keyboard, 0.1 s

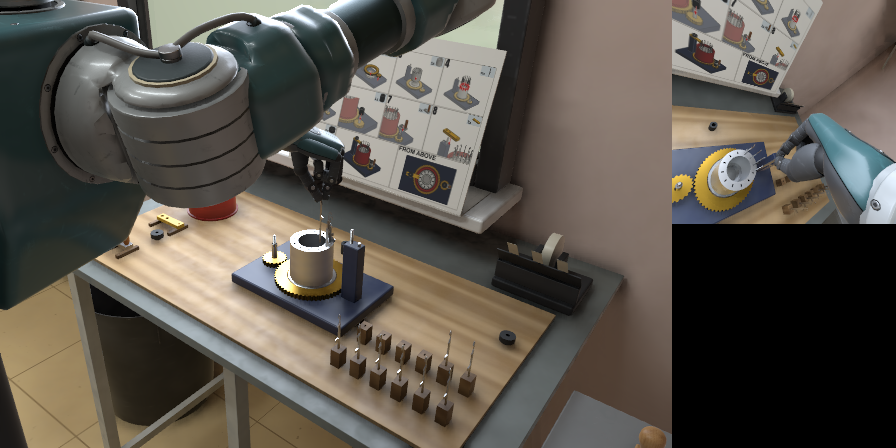R -7 419 868, 12 99 3, 96 -12 25, 0, tips 15 40 124, 17 51 125, 7 45 63, -10 42 56, -22 42 51. Base. Camera 636, 2 48 88, 100 -4 0

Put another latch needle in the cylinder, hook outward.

> f1
